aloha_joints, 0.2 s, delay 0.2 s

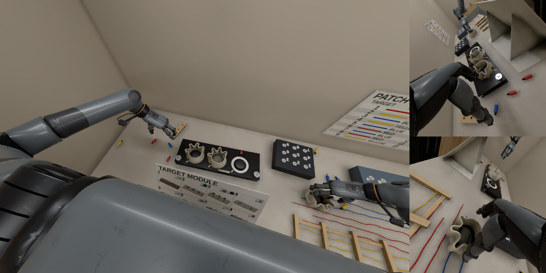R joints 33 84 -91 67 -17 58 41, 385 -478 83, 0 0 -100, 10 99 0, 96, tips 17 -11 123, 29 103 125, 6 105 125, -13 40 67. L joints 0 76 -17 110 106 -64 -72, 423 340 178, 0 1 -100, -11 99 1, 96, tips 17 11 122, 29 -104 124, 6 -104 125, -13 -40 67. Torso joints 815. Base. Head 17 57. Camera 117 21 756, 52 16 -84, 29 -96 0
[-0.005, 1.331, -0.291, 1.917, 1.851, -1.117, -1.250, 1.00, 0.017, 0.011, 0.122, 0.029, -0.104, 0.124, 0.006, -0.104, 0.125, -0.013, -0.040, 0.067, 0.584, 1.457, -1.597, 1.164, -0.302, 1.004, 0.716, 1.00, 0.017, -0.011, 0.123, 0.029, 0.103, 0.125, 0.006, 0.105, 0.125, -0.013, 0.040, 0.067, 0.815, 0.000, 0.000, 0.000, 0.299, 1.000]

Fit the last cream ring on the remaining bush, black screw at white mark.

[-0.005, 1.331, -0.291, 1.917, 1.851, -1.117, -1.250, 1.00, 0.017, 0.011, 0.123, 0.029, -0.105, 0.124, 0.006, -0.105, 0.125, -0.013, -0.040, 0.067, 0.577, 1.439, -1.597, 1.148, -0.298, 1.000, 0.709, 1.00, 0.017, -0.011, 0.123, 0.029, 0.105, 0.124, 0.006, 0.105, 0.125, -0.013, 0.040, 0.066, 0.815, 0.000, 0.000, 0.000, 0.299, 1.000]
